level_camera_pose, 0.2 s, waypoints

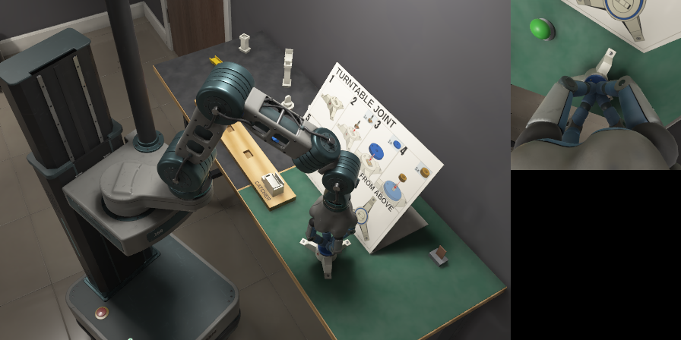R 183 1082 696, 1 100 0, 19 -1 -98, 1, tips 0 -10 155, 10 0 155, 0 10 155, -9 0 155. Base. Camera 1959, 0 76 65, 100 0 0
R546770424501600500519499402001t500500500i500500500m500500500r500500500 B500500500

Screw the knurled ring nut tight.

R546775424500600500483500401000i496500499m500497499r505500498
